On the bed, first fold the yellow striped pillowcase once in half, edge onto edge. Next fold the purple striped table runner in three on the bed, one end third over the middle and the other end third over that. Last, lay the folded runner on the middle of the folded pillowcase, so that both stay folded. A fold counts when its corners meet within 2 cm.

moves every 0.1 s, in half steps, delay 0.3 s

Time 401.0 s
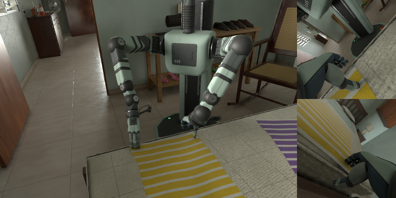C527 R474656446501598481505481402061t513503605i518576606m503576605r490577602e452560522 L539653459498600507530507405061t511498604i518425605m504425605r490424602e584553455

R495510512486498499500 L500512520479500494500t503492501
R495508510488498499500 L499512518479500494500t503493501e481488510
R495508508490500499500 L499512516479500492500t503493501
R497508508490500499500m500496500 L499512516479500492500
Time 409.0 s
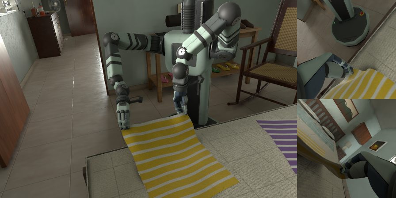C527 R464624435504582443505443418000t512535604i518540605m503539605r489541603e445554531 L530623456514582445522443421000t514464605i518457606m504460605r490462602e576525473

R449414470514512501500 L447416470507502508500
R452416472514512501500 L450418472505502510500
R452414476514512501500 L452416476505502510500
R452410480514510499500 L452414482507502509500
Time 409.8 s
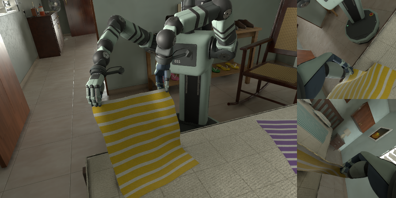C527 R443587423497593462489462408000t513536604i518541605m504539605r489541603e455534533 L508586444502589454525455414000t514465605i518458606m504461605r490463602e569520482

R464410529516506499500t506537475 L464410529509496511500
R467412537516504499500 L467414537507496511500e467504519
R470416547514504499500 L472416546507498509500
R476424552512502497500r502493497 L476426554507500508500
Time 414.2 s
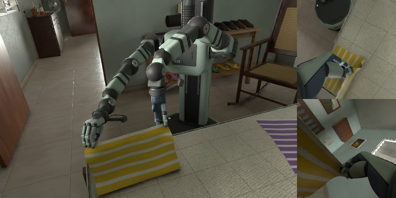C527 R441612393486564425488424437000t514535605i518541605m504537603r490537601e469584510 L505612416509565424507424436000t515463605i518456606m504460605r490464601e548537482

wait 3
R496522528502496502500 L498524520500498500500
R488548551504492500500e444486530 L493550537502496500500
R481558560502492498500 L490560547504496500500
R484558555502490500500 L490560549504496500500
R490554549502490502500 L490556547502494502500e488524495
R490554545502490500500 L490556549502494502500
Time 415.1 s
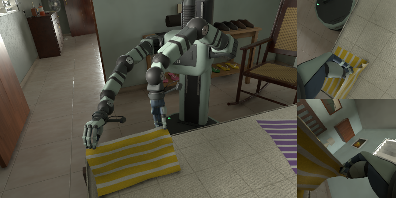C527 R439619399489566426490425435000t514535605i518541605m504537603r490537601e463581513 L504619421510565425509424435000t515463605i518456606m504460605r490464601e547538483

R489554541500492500500 L490554547500496500500
R489552539500494500500 L491552543
R491550537500496500500 L493552539500498500500
R493546533 L495550535e487536493
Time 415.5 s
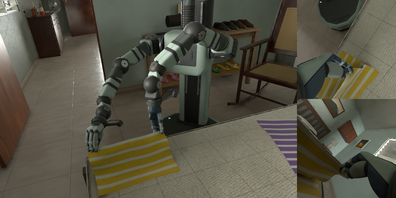C527 R436632409494567426494426433000t514535605i518541605m504538604r490537602e456585518 L501632431513567427512426434000t515463605i518456606m504460605r490464601e544542482

R492544529500498500500 L496546528500498500500e491538489
R494542525 L496540522e491538491
R498536520 L497536518e493534492
R499530516t505538476i496476486 L499532514t504462474i497525487e494530494
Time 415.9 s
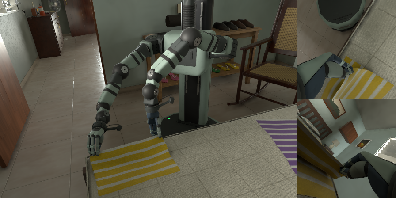C527 R434642415496567426496426433000t514535604i518541605m504538604r490537602e455593522 L499642439514567427512426434000t515463605i518456606m504460605r490464601e541547483

R501512508t503528484i497484491m501496496r500502499 L501516508t502472484i498519491m500504496r500498499
Rt500506496i499500498m500508500r499511501 L502502504t499495495i499502497m500493499r499489501
R502494504t499490500i500511501m499515501r499515501 Lt498512500i500490500m500489500r499481501
R502494506t499487500i499517501m499514500r500516501 L502496502t498514500i500487500m501486500
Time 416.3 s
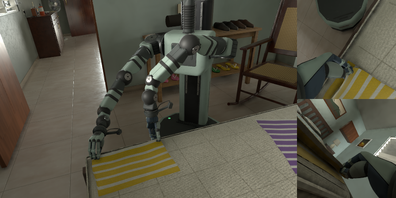C527 R432651420497567426496426433000t514535605i518541605m504538604r490537602e458604524 L498651443515567427513426434000t515463605i518455606m504460605r490464601e540554481

R499490514t498487500i499514499m499512500r501512500 L499492512t497515500i500490499m501488500r500489500
R498484524t499494500i500506499m500505500r501506500 L494486525t499507500i500496499m500494500r500496500
R493474537508500501500 L491476535508500501500i500501499m500499500e506492498
R493464541514498501500t500499500i500501500m500501500r500502500 L495466537514500503500t500499500e517484487
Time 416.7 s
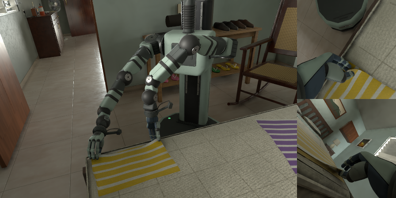C527 R432651420496567426496426433010t513528604i518550606m504551605r489551602e458604524 L498651443515567427513426434010t514471604i518447606m503449605r489448602e539554481

R509456531514496499500t500495500i500504500m500505500r500505500 L533456517512500503500
R526454520512494499500t500498500i500502500m500502500r500502500 L574448500506498502500
R531454514508494501500t500496500i500504500m500505500r500504500 L594446491
R531454514508494501500m500502500r500502500 L595448488502498502500
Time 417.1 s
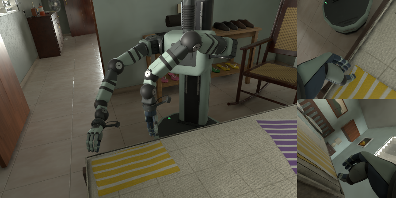C527 R430646428496571430497430429023t512522604i518557605m504557605r490558602e448588527 L497645450514572431514430430021t513478604i518444605m504444605r489444602e541551481

R531456516508494501500t500494500i500505500m500505500r500505500 L593454489504498502500
R533458515508494501500t501498500i500502500m500502500r500502500 L595462488504498500500e583458479
R535466515510494501500t501496500i500504500m500504500r500504500 L599474486504498500500e583470479
R539474517510494501500t500494500i500506500m500506500r500506500 L603484486504498500500e583476483
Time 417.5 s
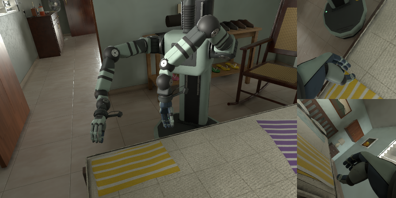C527 R437636431499576435500435424031t512518604i518562605m503562605r490562602e444572529 L517634448514573433516432429021t513477604i518445605m504444605r489444602e557535475

R544482519512492501500t500490500i500509500m500509500r500509500e503462508 L605492488504498500500e583480485
R546488520512492503500t500490500i500510500m500510500r500510500 L605496488504496500500e581486488
R548490522512492503500 L605498486e584490491
R550494522512490501500t500496500 L607500488504498500500
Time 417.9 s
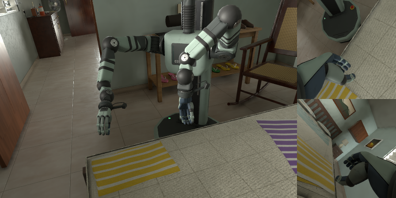C527 R443630434501580439503439421040t513513604i518566605m503566605r490566602e444560531 L536629445514575435517434427021t513477604i518445605m504444605r489444602e576527471

R550496522512490501500 L607500488504498500500
R548496522514492501500 L605498488504498500500
R548496522514492501500 L603498488502498502500
R550496522512490503500 L605498488502498502500
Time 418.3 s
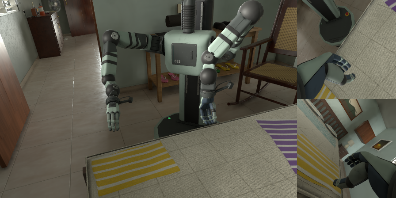C527 R455629439504585448510448415059t513504604i518576605m503575605r489576602e446552532 L562629442515577438518436425020t513477604i518445605m504444605r489444602e595524470

R550494522512490503500 L605500488504498500500
R546494522512492501500 L601500488504496500500e572512520
R542494521512492501500 L589502489e538496523
R537494517510494501500 L580504492502498500500e464460523
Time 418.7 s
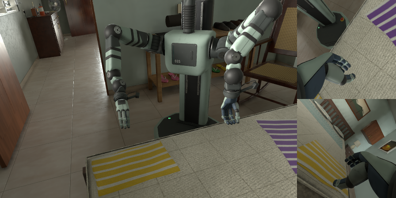C527 R466628444505590457517457411060t512503604i518576605m503576605r489576602e449545531 L585629439515578440520438424020t513477604i518445605m504444605r489444602e614524473

R533492517508494501500 L574506492502498500500e403448514
R536490519510492501500 L583512489502498500500e381472491
R544484521512492501500 L595522488504496500500e391510464
R548480520512492501500 L599530486e423544446
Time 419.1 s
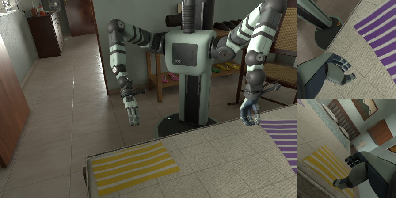C527 R474627448506593464521464409060t512503604i518576605m503576605r489576602e453539531 L602630436516580442522440423020t513477604i518445605m504444605r489444602e620521478

R542482519512492501500 L599536488502498502500e461564437
R525488512 L597540488e495574438
R508494505 L588538491502498502500e520570450
L550522496e520540474
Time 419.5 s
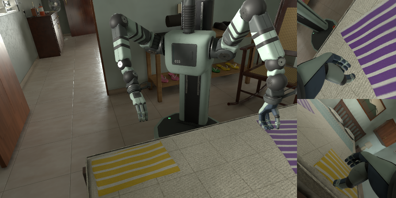C527 R484624452508596473527472408060t512503604i518576605m503576605r489576602e458533531 L624636433517581444523441422020t512477604i518445605m504444605r489444602e598522472

L514504501e505512492
Le498502498
hold
hold
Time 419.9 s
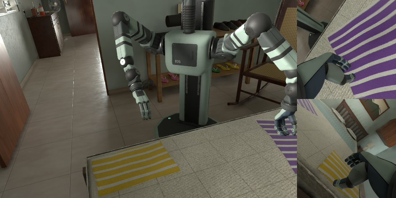C527 R486623453507597475529474408060t512503604i518576605m503576605r490576602e460530531 L639642431517582446524443421020t512477604i518445605m504444605r489444602e600535462

hold
hold
L498498502
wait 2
L498500500
L498514502
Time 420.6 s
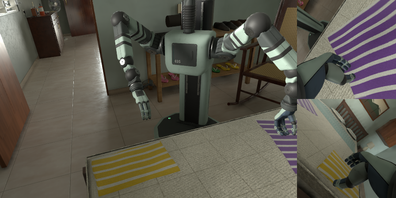C527 R486623453508597475529474408060t512503604i518576605m503576605r490576602e460530531 L638642431517582445524443422020t512477604i518445605m504444605r489444602e600535462

L500530502
L500536502
L500534502
L500526502
L496516500
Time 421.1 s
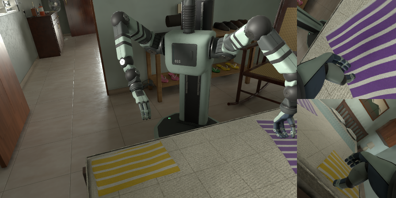C527 R486623453508597475529474408060t512503604i518576605m503576605r490576602e460530531 L638646431517582446524443422020t512477604i518445605m504444605r489444602e600537461

L484506497
L469502490
L451502484m499499501
L434500479m499498501
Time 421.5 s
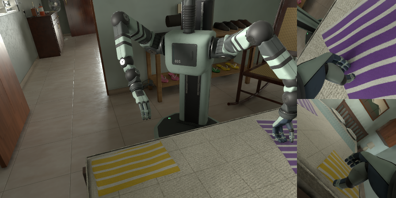C527 R486623453508597475529474408060t512503604i518576605m503576605r490576602e460530531 L638652431517582446525443422020t512477604i518445605m504445604r489444602e601542459

L426500478i500499501
L428500478m499497502
L428500478498500500500m499496502
L426502478i500498500
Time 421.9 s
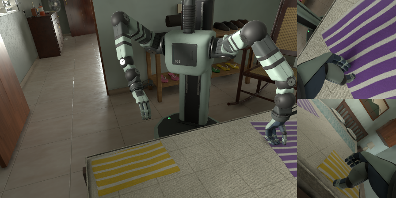C527 R486623453508597475529474408060t512503604i518576605m503576605r490576602e460530531 L629652428517582446524443422019t512477604i518445605m504447604r489444602e596541459

L426502478m500496501
L426502478
L426502476m500495501
L426502476i500498501
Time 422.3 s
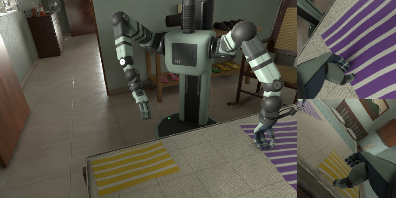C527 R486623454508597475529474408060t512503604i518576605m503576605r490576602e460530531 L612652423517582445524443422019t512477604i518445605m503446605r489444602e587541459

L426502476m499494501
L426502478i500498501
L426502478m499494501
L426502478m499494501
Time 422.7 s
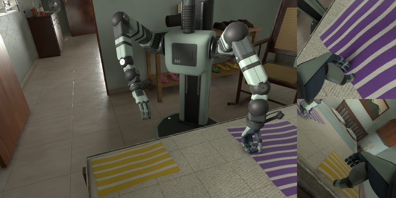C527 R486623454508597475529474408060t512503604i518576605m503576605r490576602e460530531 L597652418517582445524443422019t512477604i518445605m504446605r489444602e580542460

L424504476
L426504476i499498500
L426504478i499497500
L428504478
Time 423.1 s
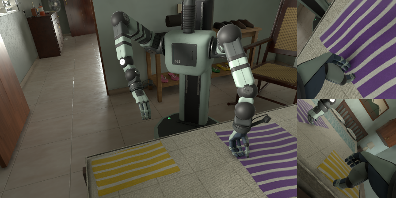C527 R486623454508597475529474408060t512503604i518576605m503576605r490576602e460530531 L582652413517582446524443422020t512477604i518445606m503445605r489444602e574544461

L426504478
L426504478
L426504478m499494502
L428504478i500498500
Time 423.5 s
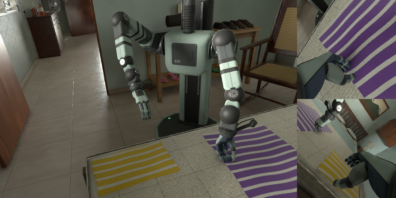C527 R486623454508597475529474408060t512503604i518576605m503576605r490576602e460530531 L569652408517582446524443422020t512477604i517444605m503445605r489444602e569548461

L426504478
L428504478
L442504482
R504502500 L459504489i501499501
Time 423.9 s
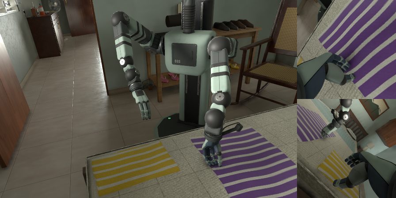C527 R486623454508597475529474408060t512503604i518576605m503576605r490576602e460530531 L552652403517582446524443421021t512477604i517444605m503444605r489444602e565554461

R520508496504500502500 L475502494
R535516491510500503500 L490496499i500500501
R543518489512500503500 L498474500
R545516488512502503500 L502450506t500502500i500498500m500494501r500498500
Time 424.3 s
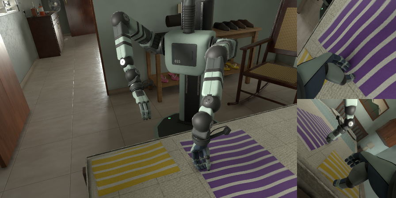C527 R487624453508597476529474408060t512503604i518576605m503576605r490576602e460531531 L541652399517582446524443421021t512477604i518444605m503444605r489444602e563562460

R545512490512502505500 L518432529506500502500t500506500i500495499m500496499r500494500
R545510490512500505500 L534434553514500505500t500502501i500499500m501502499r500498500
R547510488512500505500 L545442563519500507500t500504501i500497500m501501499r500496500
R547510488512500503500 L547452566521500506500t500506500i500495500m500497499r500495500e541432513
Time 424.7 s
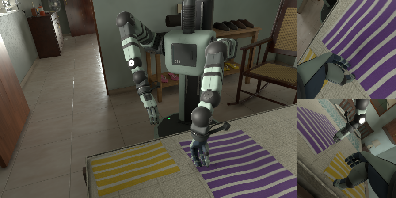C527 R496628451505599485528484405060t512503604i518576605m503576605r490576602e468531525 L541645400517582446524443421025t512478604i518442606m503438607r489443602e563558461

R545512488512500503500 L550466572523500506500t500509500i500491500m500492500r500491500
R543514491512500503500 L554478578525500506500t500511500i500489500m500490500r500489500
R541518491512502503500 L556488580527500506500t500511500i500489500m500489500r500489500
R537522491510502503500 L556494580527500508500t500508500r500492500
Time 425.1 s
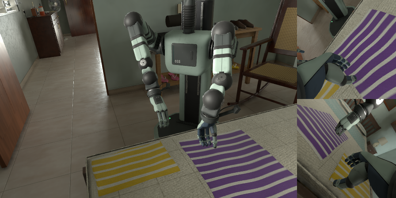C527 R504630449502600493529493405060t512503604i518576605m503576605r490576602e478531519 L549634412513589456526454415032t512483605i518439606m503438605r489438602e569540465

R533528491508500503500 L554498580525500508500
R530532494508500503500 L557500582525500506500
R526536494506500504500 L556502580525500506500
R524536494504500502500e508540477 L554508578525500506500
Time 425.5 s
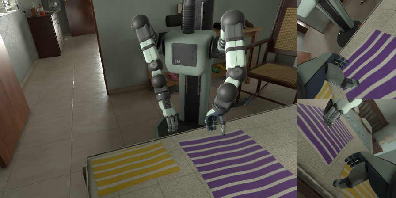C527 R513634446500600502528502404060t512503604i518576605m503576605r490576602e487534514 L561631429508596473528472408056t512495605i518426606m503426605r489426602e578531467

R516524499504500500500e497530486 L552520576525498506500
Re498512494 L550532572523500506500
L550542568521500506500
L545546565519500507500
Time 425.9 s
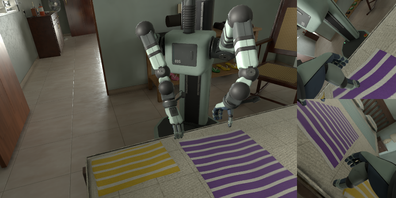C527 R520642445498600508528508404060t512503604i518576605m503576605r490576602e491541509 L575633449502600493529492405059t512497605i518425606m503425605r489424602e585528468

L525530540512500503500
L507508513
R498498502 L500498502
hold
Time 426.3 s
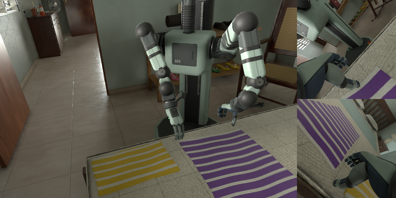C527 R520643445498600509528509404060t512503604i518576605m503576605r490576602e491542509 L585642463497600508529508405060t512497605i518425606m503425605r489424602e588533464

hold
hold
R498498502
R496498502
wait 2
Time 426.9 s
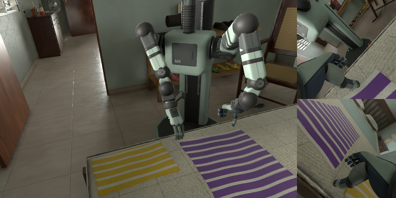C527 R520643445498600509528509404060t512503604i518576605m503576605r490576602e491542509 L585643463498600508529509405060t512497605i518425606m503425605r489424602e589534463

hold
R531520506500510500500e505528488 L535520483
R555540510500520500500e508554477 L564540469
R543544507500516502500e500560478 L550546476
R514536503e493548485 L517536493
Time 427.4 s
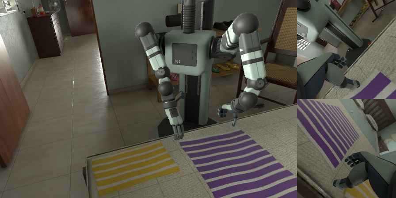C527 R519643445498600509528509404060t512503604i518576605m503576605r490576602e491542509 L585643463498600508529509405060t512497605i518425606m503425605r489424602e589534463

R498526504498500500500e493532491 L498524502
R496516504e496518496 L496516504
R491508511 L491510515
R479506520500496500500 L480506526
